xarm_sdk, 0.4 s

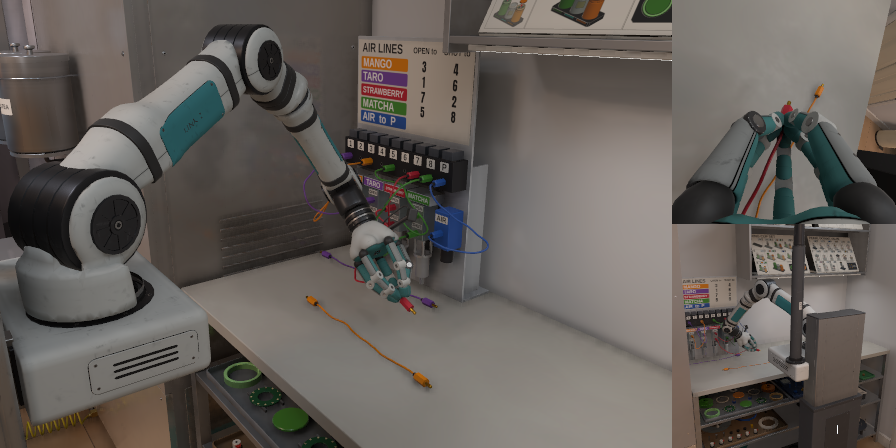R 634 85 96, 2 -71 -70, -95 20 -23, 4, tips 0 -12 148, 11 -4 148, 4 6 146, -6 8 148, -10 -4 147. Base. Camera -85 -710 594, 55 77 -32, 81 -58 0
arm.set_servo_cartesian([634.3, 84.8, 96.3, -161.7, -42.3, -114.4])
arm.set_gripper_position(21)
arm.move_thumb(0.0, -11.7, 148.2)
arm.move_index(10.6, -3.7, 147.7)
arm.move_middle(4.2, 6.2, 145.5)
arm.move_ring(-6.3, 8.5, 147.8)
arm.move_little(-9.6, -4.4, 147.2)
base.move(0.0, 0.0, 0.0)

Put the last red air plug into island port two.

arm.set_servo_cartesian([599.5, 119.7, 136.9, -161.8, -46.9, -97.8])
arm.set_gripper_position(0)
arm.move_thumb(0.0, -8.2, 146.6)
arm.move_index(4.4, -1.6, 144.1)
arm.move_middle(2.2, 3.3, 143.6)
arm.move_ring(1.6, -2.2, 140.7)
arm.move_little(-1.6, 0.1, 142.2)
base.move(0.1, 0.0, 0.0)
